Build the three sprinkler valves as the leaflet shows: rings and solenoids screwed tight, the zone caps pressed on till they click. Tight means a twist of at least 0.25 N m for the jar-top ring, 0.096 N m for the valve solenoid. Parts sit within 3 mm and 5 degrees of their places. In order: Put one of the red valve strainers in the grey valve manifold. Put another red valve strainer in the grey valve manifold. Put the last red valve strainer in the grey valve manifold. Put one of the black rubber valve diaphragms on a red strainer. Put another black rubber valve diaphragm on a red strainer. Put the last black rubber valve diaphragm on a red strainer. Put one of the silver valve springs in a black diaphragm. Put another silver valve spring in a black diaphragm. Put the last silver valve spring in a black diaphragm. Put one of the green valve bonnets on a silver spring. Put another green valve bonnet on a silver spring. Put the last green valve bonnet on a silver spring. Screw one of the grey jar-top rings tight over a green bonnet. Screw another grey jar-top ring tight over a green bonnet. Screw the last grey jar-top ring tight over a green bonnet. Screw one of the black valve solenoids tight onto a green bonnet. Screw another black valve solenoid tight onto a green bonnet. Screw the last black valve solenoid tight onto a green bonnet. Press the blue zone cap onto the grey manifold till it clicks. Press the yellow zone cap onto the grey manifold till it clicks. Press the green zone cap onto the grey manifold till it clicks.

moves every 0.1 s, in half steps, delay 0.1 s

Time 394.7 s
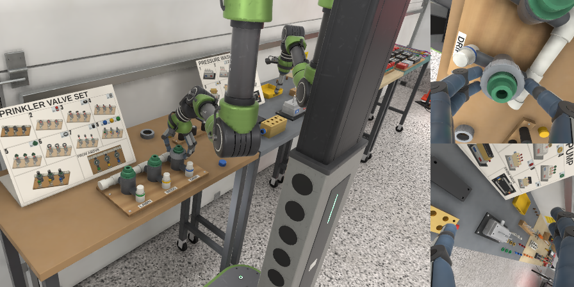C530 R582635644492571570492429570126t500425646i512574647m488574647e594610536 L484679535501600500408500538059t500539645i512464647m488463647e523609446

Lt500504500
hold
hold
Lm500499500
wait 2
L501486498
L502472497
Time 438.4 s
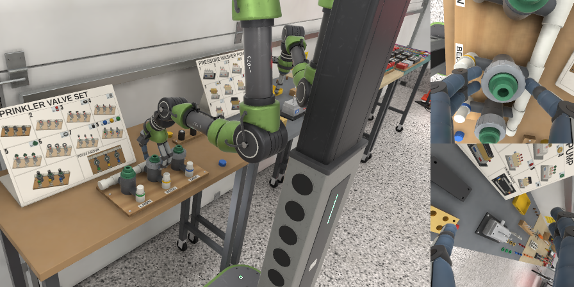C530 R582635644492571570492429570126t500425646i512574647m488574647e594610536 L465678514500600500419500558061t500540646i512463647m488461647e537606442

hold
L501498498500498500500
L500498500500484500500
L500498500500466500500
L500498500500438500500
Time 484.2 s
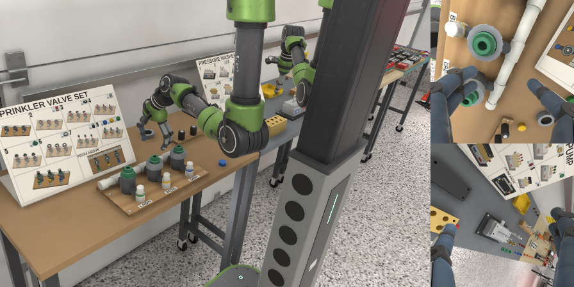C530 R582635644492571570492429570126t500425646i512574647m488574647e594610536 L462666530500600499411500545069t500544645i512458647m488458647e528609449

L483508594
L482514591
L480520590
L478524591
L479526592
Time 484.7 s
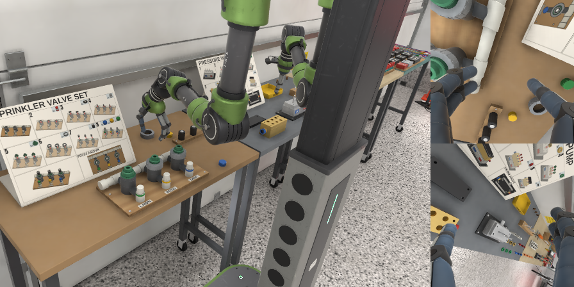C530 R582635644492571570492429570126t500425646i512574647m488574647e594610536 L458669549500600499411500546069t500544645i512458647m488458647e517610465

L479526592
L479524592
L479524592
L477524593
L476524590
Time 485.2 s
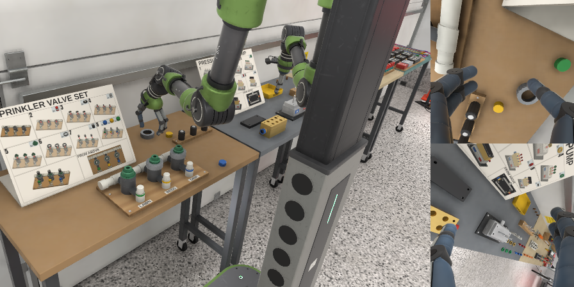C530 R582635644492571570492429571126t500425646i512574647m488574647e594610536 L453675570500600499411501546069t500544645i512458647m488458647e507607486

L477524588
L477528579
L481530570
L483530555
L484528544
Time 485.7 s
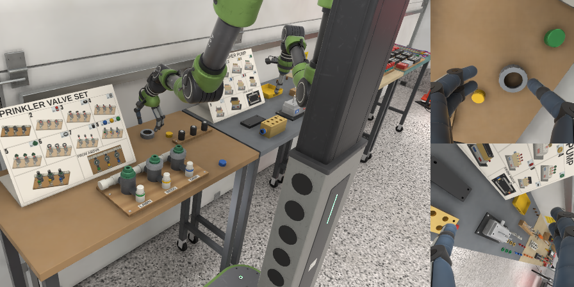C530 R582635644492571570492430571126t500425646i512574647m488574647e594610536 L449681586500600499411501546069t500544645i512458647m488458647e500600502

L486524533
L491520525
L494512515
L499506506
hold
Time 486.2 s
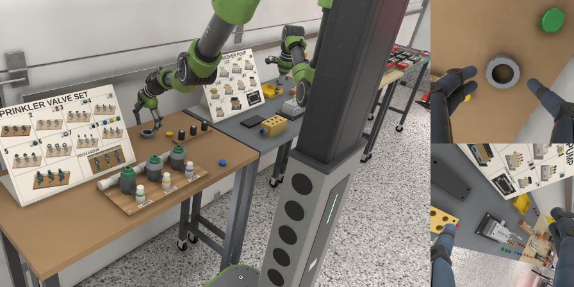C530 R582635644492571570492430571126t500425646i512574647m488574647e594610536 L446685592500600499411500546069t500544645i512458647m488458647e495592513

hold
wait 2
R499502497 L499502497
R499516497e500516500 L499516497e499514502
R499532497e500534500 L499532497e499532502
R501544498e499548502 L500544496e501548498
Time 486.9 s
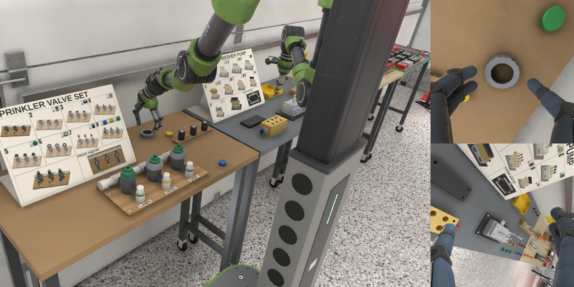C530 R582636644492571570492429570126t500425646i512574647m488574647e594611536 L446686593500600500411500546069t500544645i512458647m488458647e494591515

R501540498e501546503 L501542498e500546500
R501528498e501532503 L501528498e500532500
Le499514502
hold
hold
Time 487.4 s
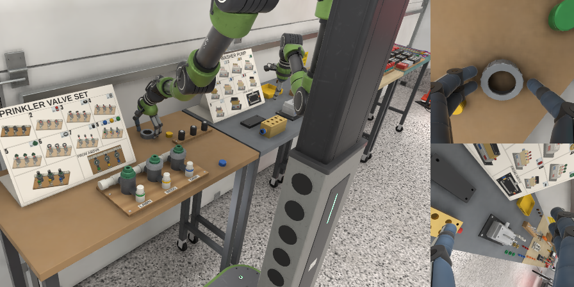C530 R582643644492571570492429570126t500425646i512574647m488574647e594618536 L446694593500600499411500547069t500544645i512458647m488458647e495599514

Lt500498501i500501500m500502500
L500498500t500489501i500510500m500510500
Lt500488500i500512500m500512500
Lt500488500i500512500m500512500
Lt500491500i500512500m500512500
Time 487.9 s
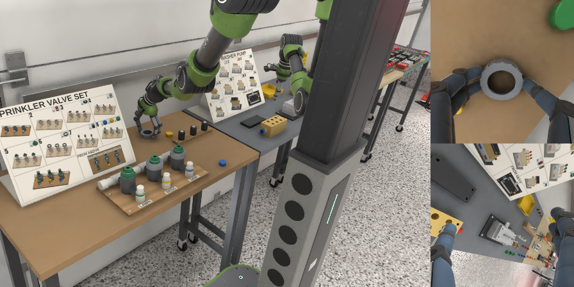C530 R582643644492571570492430571126t500425646i512574647m488574647e594618536 L446694593500600499411500546052t500535646i512466647m488466647e494599515

Lt500495499i500503499m500503499
Lt500489497i500506498m500506498
Lt500484495i500509497m500509497
R500492496 L501494498t500486496e499492502
R500480496e500482500 L501480498t500486497i500512498m500512498e499480502
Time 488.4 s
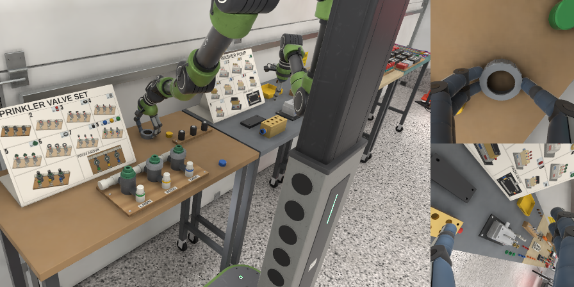C530 R582643644492571570492430571126t500425646i512574647m488574647e594618536 L446694593500600499411500546050t500532645i512466647m488466647e494599515

R500464496e500466500 L502462497m500513498e500464500
R501452498e500452500 L500452496e499450502
R501452498e500450500 L500452496e498448503
R501464498e499464502 L500464496e497460505
hold
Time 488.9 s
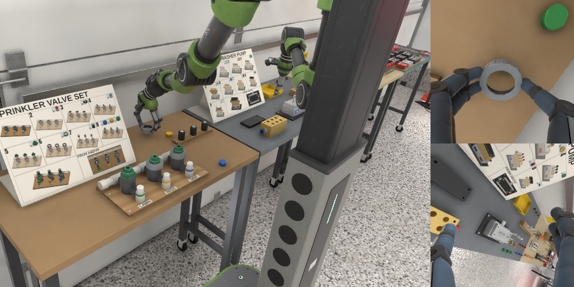C530 R582636644492571570492429570126t500425646i512574647m488574647e594612536 L446687593500600500411500546050t500533645i512466647m488466647e494592514

R499492497
hold
hold
hold
hold
L505492487500498500500
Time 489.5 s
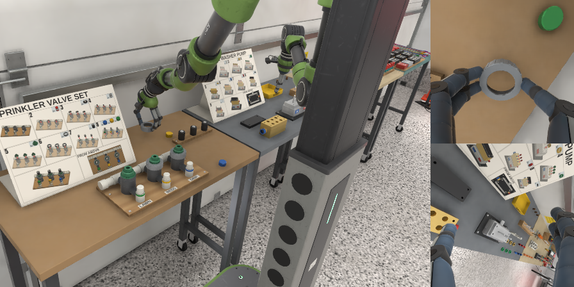C530 R582634644492571570492430571126t500425646i512574647m488574647e594610536 L446685593500600499411500546050t500533645i512466647m488466647e494590514

L509484475500494500500
L515472458500486500500
L520462445502482501500
L526456434502478501500
L532452428501474498500
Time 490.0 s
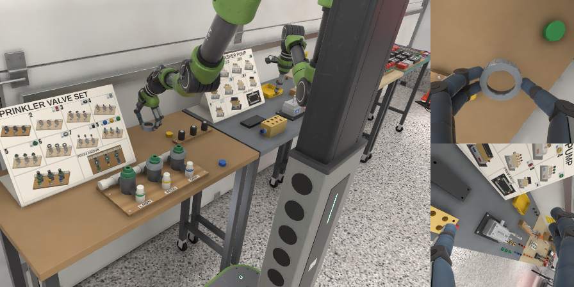C530 R582634644492571570492430571126t500425646i512574647m488574647e594610536 L448682588500600500409500541049t500533645i512466647m488466647e498596506

L531450426501472498500
L529452425500470500500
L522462422500466500500
L516472419498462499500
L508480417498458499500
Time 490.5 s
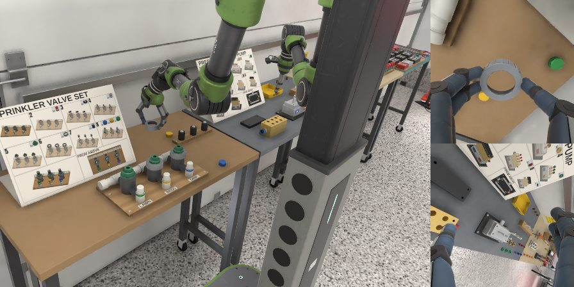C530 R582634644492571570492429571126t500425646i512574647m488574647e594610536 L454672573500600501403499522049t500533645i512466647m488466647e506605490

L505484415498456499500
L503486414498456499500
L503486414500456500500
L503486414500456500500
L505488415500454500500
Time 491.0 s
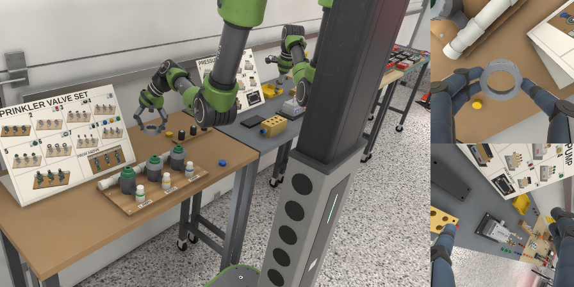C530 R582634644492571570492429571126t500425646i512574647m488574647e594610536 L455669555500600501401500489049t500533645i512466647m488466647e511608477

L505490415498454499500
L503490414497456501500
L502488416497456501500
L502488416498456499500
L498490418500456500500
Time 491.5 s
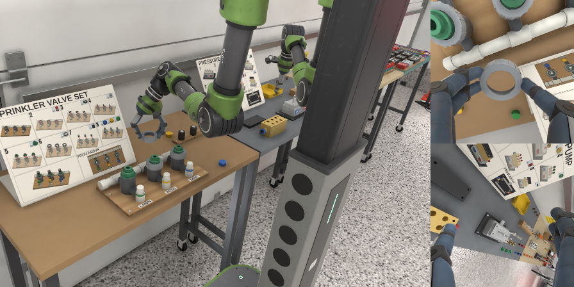C530 R582634644492571570492429570126t500425646i512574647m488574647e594610536 L456667539500600501408500461049t500533645i512466647m488466647e514609470

L494492423500456500500
L487496426498456499500
L484496431498456499500
L484498431498454499500
L484496431499454502500
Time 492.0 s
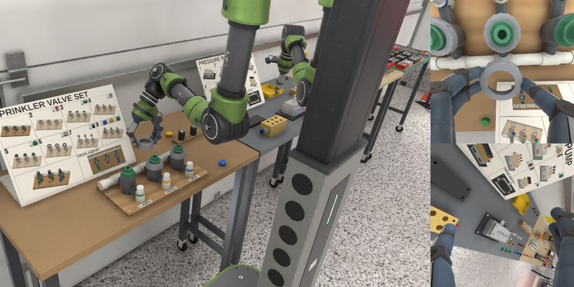C530 R582634644492571570492429570126t500425646i512574647m488574647e594610536 L454665522500600500427500432049t500533645i512466647m488466647e517610464

L483496430499454502500
L483498430499456502500
L483500430498456499500
L485500429498456499500
L484500428500458500500
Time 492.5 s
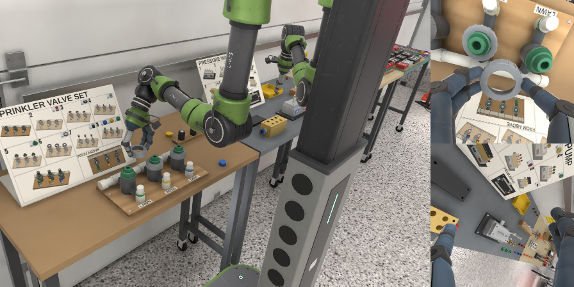C530 R582634644492571570492429570126t500425646i512574647m488574647e594610536 L450665508500600500452500412049t500533645i512466647m488466647e519610462

L482502427500460500500
L484510435500464500500
L487520446500466500500
L492530465497470501500
L497534482497474501500
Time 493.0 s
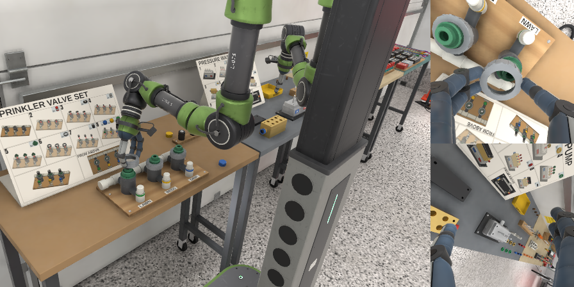C530 R582634644492571570492429570126t500425646i512574647m488574647e594610536 L447667496500600501477501403049t500533645i512466647m488466647e520610461

L500532493497480501500
L501526498500484500500
hold
L501506498
hold
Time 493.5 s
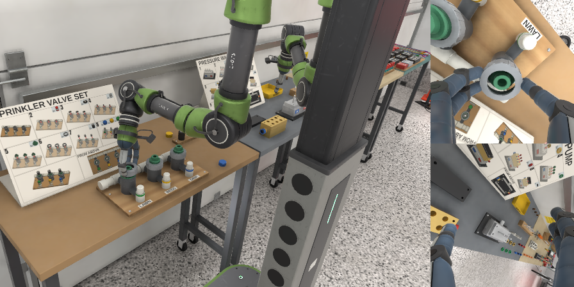C530 R582634644492571570492429570126t500425646i512574647m488574647e594610536 L446673495500600500489500401049t500533645i512466647m488466647e518610462

hold
L502502497500498500500
L502506497500494500500
L502508497500492500500
L502510497500492500500
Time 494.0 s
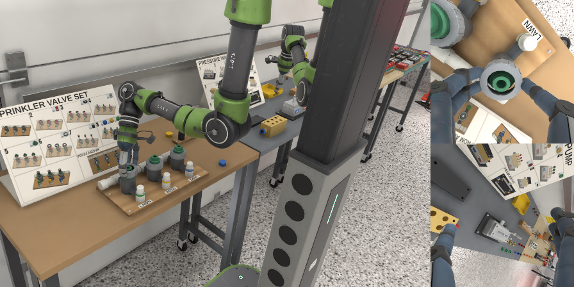C530 R582634644492571570492429570126t500425646i512574647m488574647e594610536 L446673494500600500491500400049t500533645i512466647m488466647e518610462

L504508498500492500500
hold
Lt500487497i500512497
L501500498
hold
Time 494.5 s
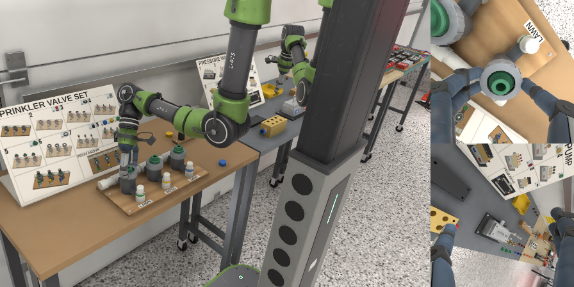C530 R582634644492571570492429570126t500425646i512574647m488574647e594610536 L447675494500600500495500400049t500533645i512467647m488466647e518610462

hold
L501500498
L500502500
hold
L500504500
hold
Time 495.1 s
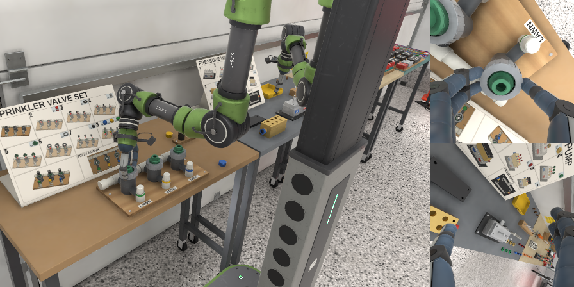C530 R582634644492571570492429570126t500425646i512574647m488574647e594610536 L446675494500600500495500400049t500533645i512467646m488467647e517610463

L501504498
hold
L501502498
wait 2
L500502500500506500500
L500502500500516500500
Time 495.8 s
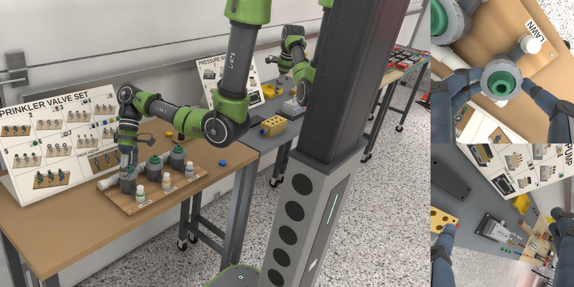C530 R582634644492571570492429570126t500425646i512574647m488574647e594610536 L446676494500600500495500400049t500533645i512467646m488467647e518610463

L500502500500528500500
L501502498500540500500
L501502498499546502500
L501502498499548502500
L501502498500548500500
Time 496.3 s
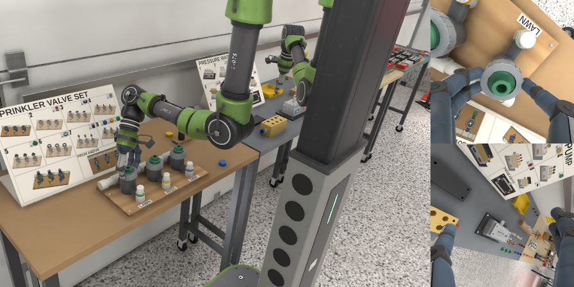C530 R582634644492571570492429570126t500425646i512574647m488574647e594610536 L446676494500600500473500404049t500534645i512467646m488467647e520610461

L501502498500550500500
L501502498500550500500
L501502498500550500500
L501502498500550500500
L501502498499550502500
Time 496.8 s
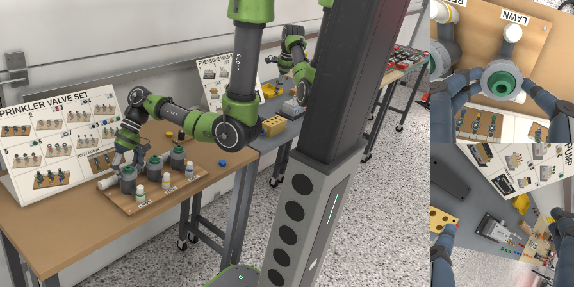C530 R582634644492571570492429570126t500425646i512574647m488574647e594610536 L446676494500600500442500418049t500534645i512467646m488467647e524610458

L501502498499550502500
L501502498499550502500
L501502498500550500500
L501502498500550500500
L501502498500550500500
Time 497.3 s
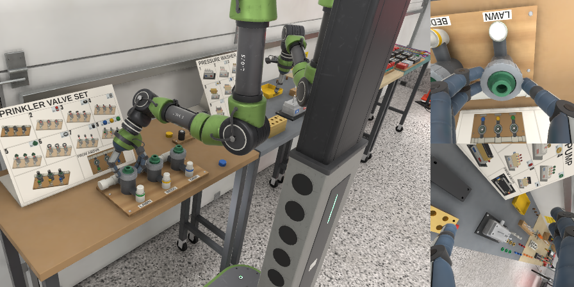C530 R582634644492571570492429570126t500425646i512574647m488574647e594610536 L446676494500600500418500443049t500534645i512467646m488467647e529609454

L501502498502550501500
L502502497502550501500
L502502497502548501500
L502502497499548502500
L501502498499550502500
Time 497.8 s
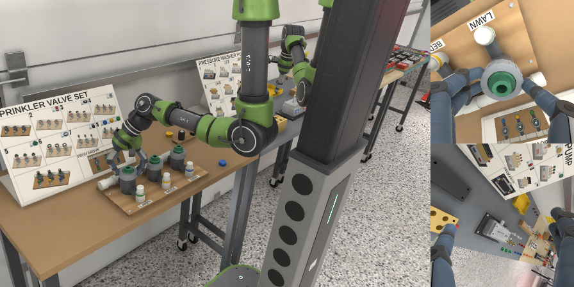C530 R582634644492571570492429570126t500425646i512574647m488574647e594610536 L446676494500600500403500474049t500534645i512467646m488467647e534608452

L502502497500550500500
L502502497500550500500
L502502497500550500500
L502502497500548500500t500486498i500510499m500511497
L504502498500542500500
